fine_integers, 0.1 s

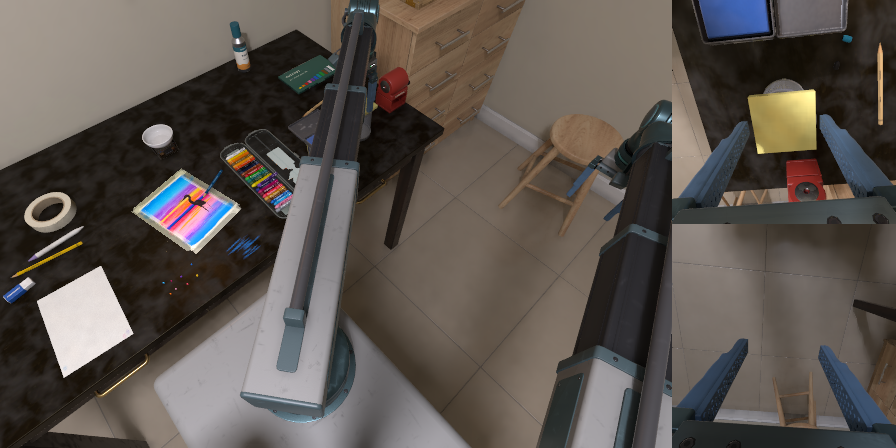R 775 34 127, 0 0 -100, 0 100 0, 80. L 626 650 127, 0 0 -100, 0 100 0, 80. Camera 9 54 814, 36 40 -84, 75 -67 0
77476,3424,12732,0,-31409,32,8000,62606,65005,12689,1,-31396,36,8000

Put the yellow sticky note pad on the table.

77440,3370,12410,-2,-31420,14,8000,62545,64932,12319,1,-31405,16,8000
